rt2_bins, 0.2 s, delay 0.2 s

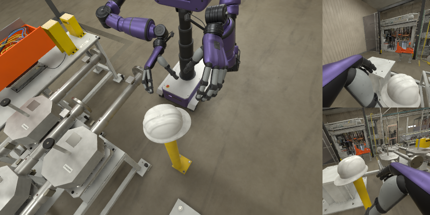R 727 250 1034, 32 63 -70, 91 -41 5, 168, tips 26 -18 216, 37 182 218, 7 183 219, -22 184 213, -49 181 180. L 784 505 1233, 54 -23 -81, -63 -75 -21, 168, tips 22 44 205, 37 -178 219, 7 -180 220, -22 -173 213, -48 -166 187. Camera 1270 766 1921, -36 -40 -84, -56 82 -15

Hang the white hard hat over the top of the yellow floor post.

1 128 128 128 128 128 128 0 128 128 128 128 128 128 128 128 128 128 128 128 128 128 128 128 128 128 128 128 128 0 128 128 128 128 128 128 128 128 128 128 128 128 128 128 128
